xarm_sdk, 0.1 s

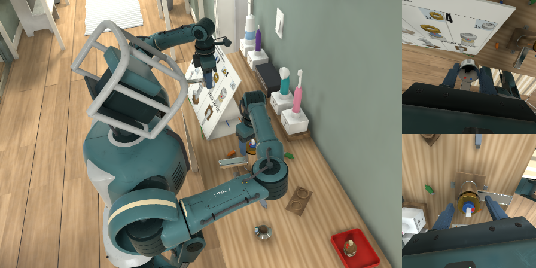R 394 144 140, 0 2 -100, -92 -40 -1, 72. L 288 388 263, -1 0 -100, 6 -100 0, 44. Base. Camera 163 -657 1062, 5 70 -71, 98 -16 -9
right.set_servo_cartesian([394.1, 143.7, 140.1, -179.4, 0.7, -66.5])
right.set_gripper_position(555)
left.set_servo_cartesian([287.8, 388.4, 263.5, -179.8, 0.3, 3.3])
left.set_gripper_position(340)
base.move(0.0, 0.0, 0.0)

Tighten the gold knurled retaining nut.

right.set_servo_cartesian([395.1, 144.0, 140.1, -179.4, 0.7, -66.8])
left.set_servo_cartesian([287.8, 388.4, 263.8, -179.8, 0.3, 3.3])
left.set_gripper_position(264)
base.move(-0.2, -0.1, 0.0)
